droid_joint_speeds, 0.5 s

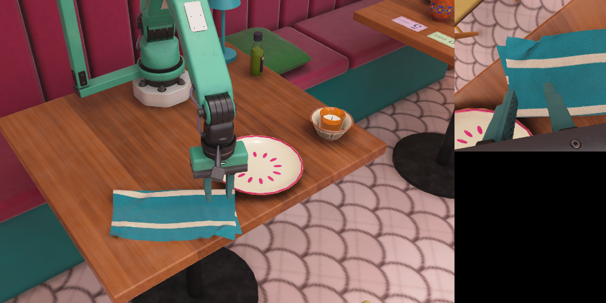R joints 18 40 84 56 6, 512 -165 823, -1 0 -100, -41 -91 0, 33. Camera 1139 -616 1578, -62 46 -64, 60 80 1

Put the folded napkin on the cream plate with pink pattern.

[-0.06, 0.02, -0.04, 0.02, 0.12, 0.70]
